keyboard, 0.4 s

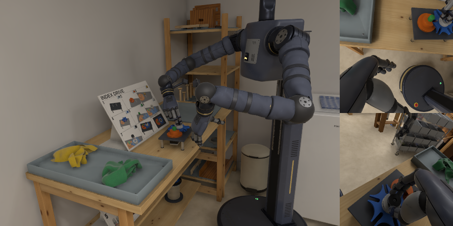R 24 420 1210, 24 97 0, 0 0 -100, 21, tips 11 27 124, 24 62 126, 6 65 126, -10 43 56, -22 41 51. L 144 376 943, 60 64 47, 77 -63 -12, 96, tips 15 12 123, 21 -106 124, 4 -106 125, -13 -107 122, -28 -104 102. Base. Camera 1375, -1 30 96, 100 5 0

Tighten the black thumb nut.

R> w1 e3 x15 thumb 1 0 0 middle -1 -1 -1
